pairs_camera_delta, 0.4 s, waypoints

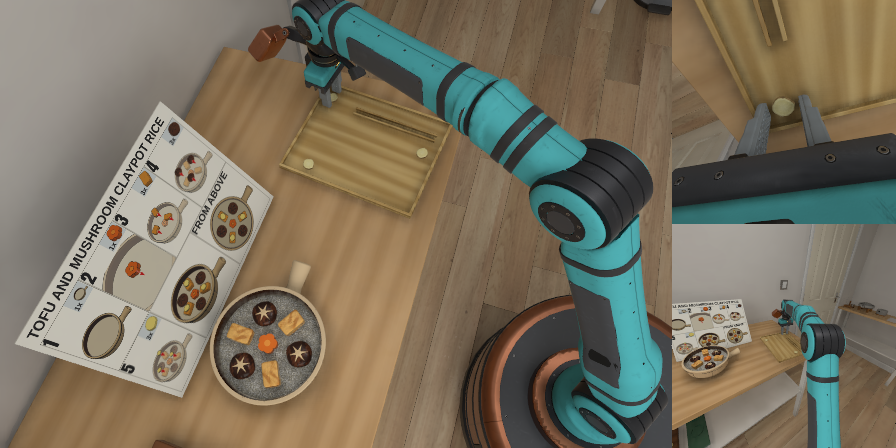R -10 -289 1086, 8 40 91, -49 81 -32, 34. Camera 898, -8 -40 -91

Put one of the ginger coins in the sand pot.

position x=+0 y=+2 z=+6
